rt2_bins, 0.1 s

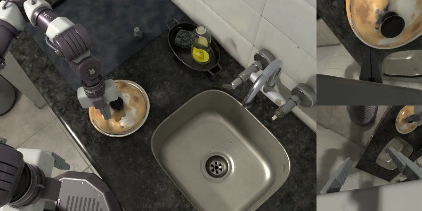R 376 35 1313, 0 0 -100, 0 100 0, 104. L 335 324 935, 13 -35 -93, 94 34 0, 0. Camera 643 -18 1935, -14 37 -92, 99 11 -11

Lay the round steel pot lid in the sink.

0 128 128 128 128 128 128 0 128 130 128 128 128 128 157
